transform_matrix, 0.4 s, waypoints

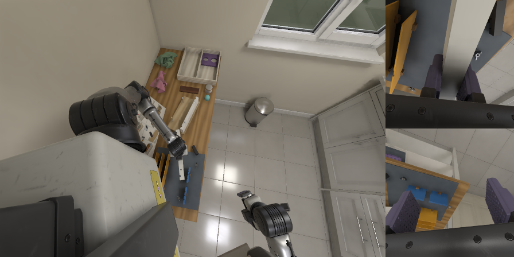R 357 -131 1190, 0 0 -100, 0 -100 0, 94. L 152 209 1025, -1 0 -100, 98 -22 -1, 22. Base. Head 70 69. Camera 179 52 1807, 12 34 -93, 94 -34 0
right matrix: 1.000 0.000 0.000 0.357 0.000 -1.000 0.000 -0.131 0.000 0.000 -1.000 1.190; gripper: 0.094
left matrix: 0.222 0.975 -0.009 0.152 0.975 -0.222 -0.005 0.209 -0.007 -0.008 -1.000 1.025; gripper: 0.022
base: 0.000 0.000 0.000
head: 1.223 1.201

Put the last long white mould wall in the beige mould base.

right matrix: 1.000 0.000 0.000 0.357 0.000 -1.000 0.000 -0.130 0.000 0.000 -1.000 1.190
left matrix: -0.457 0.890 -0.005 0.176 0.890 0.457 0.003 0.306 0.005 -0.003 -1.000 1.037; gripper: 0.000
